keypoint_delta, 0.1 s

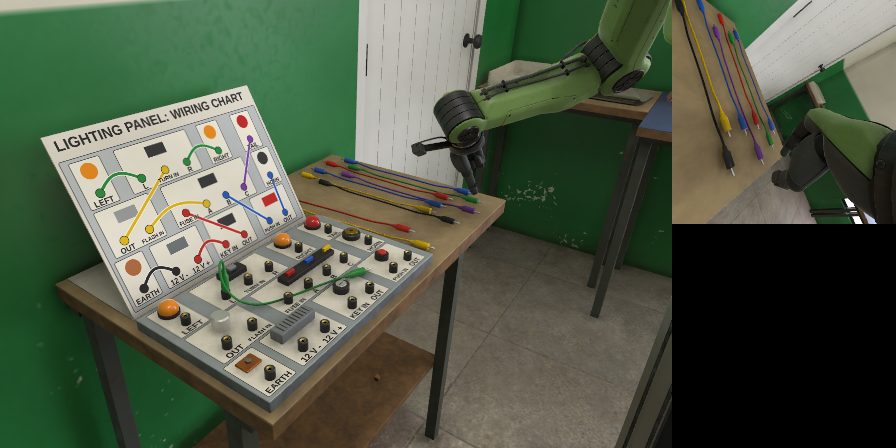R 278 419 973, 39 92 8, 9 -12 99, 13, tips 14 27 125, 15 67 126, 6 44 74, -10 41 66. Camera 1332, 0 47 88, 100 -1 0

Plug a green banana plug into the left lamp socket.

R460499475501501504495500513t500500500i500500500m500500500r500500500
